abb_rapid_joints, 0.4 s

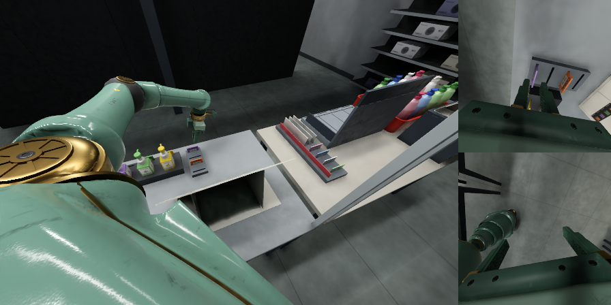R joints 109 13 67 106 23 131 8, 200 -583 439, 0 0 -100, 0 -100 0, 110. L joints 81 60 -105 63 117 -91 3, 432 539 103, -23 12 -97, -49 -87 1, 22. Torso joints 403. Base. Head 39 49. Camera 106 50 638, 51 42 -75, 63 -77 0
T_ROB_R: MoveAbsJ [108.6,13.0,67.5,105.9,23.2,130.7,8.4], vmax, fine, tool0;
T_ROB_R: g_MoveTo 110.0;
T_ROB_L: MoveAbsJ [80.7,59.8,-105.5,63.2,116.9,-91.2,2.5], vmax, fine, tool0;
T_ROB_L: g_MoveTo 21.9;
Set_torso [403.5];
Set_base [0.0,0.0,0.0];
Set_head [39.3,48.7];

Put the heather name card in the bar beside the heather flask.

T_ROB_L: MoveAbsJ [76.7,57.2,-105.0,59.4,115.3,-87.3,-0.1], vmax, fine, tool0;
Set_head [39.2,48.7];
